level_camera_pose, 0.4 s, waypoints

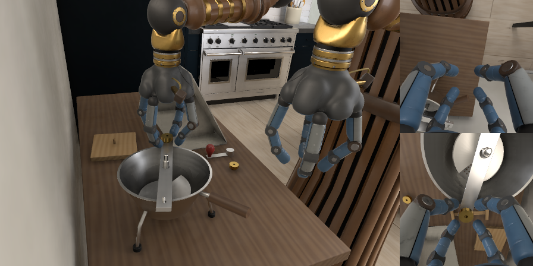R -63 347 638, 0 100 0, -90 0 43, 46, tips 0 -33 179, 33 2 179, 0 33 179, -32 0 179. L 216 291 466, 0 100 0, 95 0 -31, 49, tips 0 35 179, 34 0 179, 0 -34 179, -34 0 179. Camera 508, 3 47 88, 100 -6 0
R484587409500600500410500543046t500500500i500500500m500500500r500500500 L554573367500600500595500469049t500500500i500500500m500500500r500500500

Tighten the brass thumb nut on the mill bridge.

R484587409500600500406500466046t500500499i499498500r500500499
